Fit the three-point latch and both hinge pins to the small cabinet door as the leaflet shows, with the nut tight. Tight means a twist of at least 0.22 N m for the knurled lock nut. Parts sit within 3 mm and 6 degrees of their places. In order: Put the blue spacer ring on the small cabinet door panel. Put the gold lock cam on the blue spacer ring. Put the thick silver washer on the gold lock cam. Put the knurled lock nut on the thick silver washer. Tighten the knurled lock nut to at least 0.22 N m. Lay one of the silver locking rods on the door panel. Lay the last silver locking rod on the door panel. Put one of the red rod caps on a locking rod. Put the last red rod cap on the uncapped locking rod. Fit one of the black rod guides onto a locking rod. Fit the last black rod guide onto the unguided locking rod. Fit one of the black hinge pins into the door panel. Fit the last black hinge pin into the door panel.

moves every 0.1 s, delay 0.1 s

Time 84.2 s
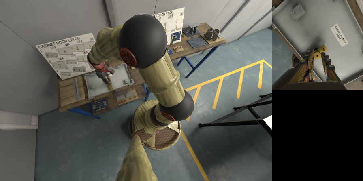C566 R439672347501600500525500597023e504538297

R501499499500560501500
R501499499500561500500
R501499499500561500500
R501499499500562500500
R501499499501562501500
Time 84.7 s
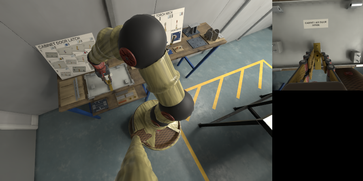C566 R439673347501600500597499526023e504538297

R501499499501562500500
R501499499500561500500
R501499499500561501500
R502499499500561501500
R502499499501561500500
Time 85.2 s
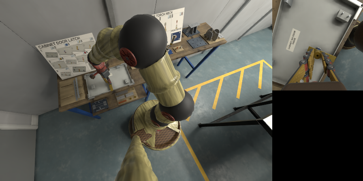C566 R439673347500600500566500425023e504538297

R502499499500561500500
R502499499500560500500
R502499499500551500500
R502499498500538500509
R502499498500521500500
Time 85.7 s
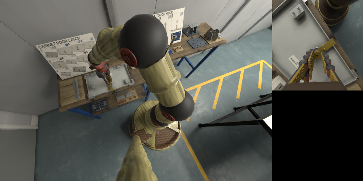C566 R440673347500600500473500404023e504538297

hold
hold
hold
hold
R501498500
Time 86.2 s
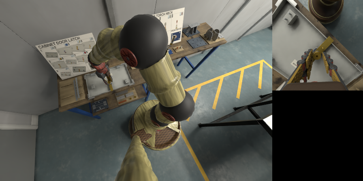C566 R440673347500600500461500408032e504537297

R501498500500500500500
R501498500
hold
hold
R501498500500487500500
R501497500500471500500
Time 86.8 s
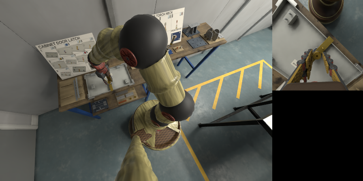C566 R440673347500600500463500407032e504538297

R502497500500456500500
R502498500500446500500
R502498500500440500500
R501498500500439500500
R501498500499439500500
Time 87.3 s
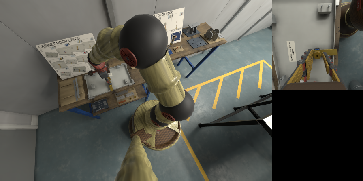C566 R440672347501600500548500413032e504537297

R501499500499439500500
R501499500500439501500
R501498500500439501500
R501498500500439500500
R501498500500439500500
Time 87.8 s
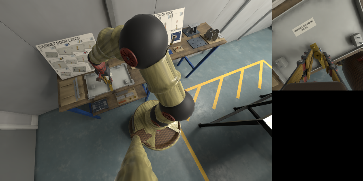C566 R440672347500600500600500503032e504537297

R500499499500439500500
R501498499500439500500
R501498499500439500500
R501498500500439500500
R501498500500439500500
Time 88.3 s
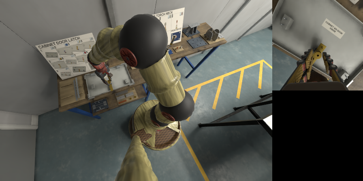C566 R439672347500600500543500590032e504537297

R501499499500439500500
R501498499500439500500
R501498499500439500500
R501498499500439500500
R502499499500439500500
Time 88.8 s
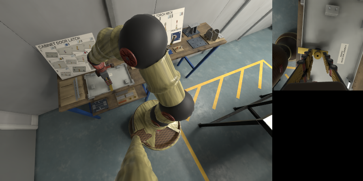C566 R439672347500600500439500579032e504537297

R502499499500439500500
R502498499500439500500
R501498499499438500500
R501498499499440500500
R502499500500450500500
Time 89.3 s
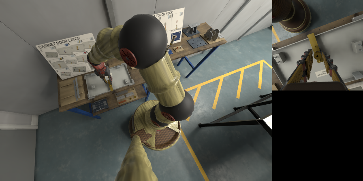C566 R439672347501600500402500481032e504537297

R502498500500462501488
R502498499500479501500
hold
R501499499500499500500
R501498500
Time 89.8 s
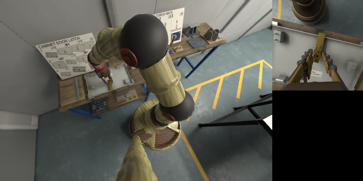C566 R439672347500600500420500440028e504537296

hold
hold
hold
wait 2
R500498499500514500500
R500498499500529500500
